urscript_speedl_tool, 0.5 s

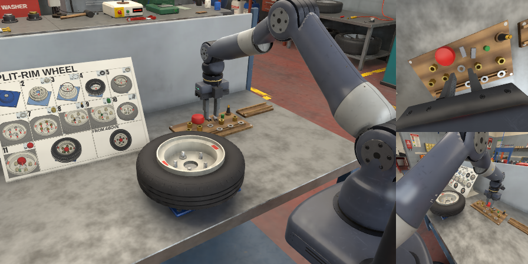R 55 515 1077, 0 100 0, 88 0 48, 30. Base. Camera 573, 1 48 88, 100 -2 0

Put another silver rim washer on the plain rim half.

speedl(in_tool([0.001, -0.006, 0.064, 0.00, 0.00, 0.00]), a=5)
rq_move(186)
set_base([0.000, 0.000, 0.000])
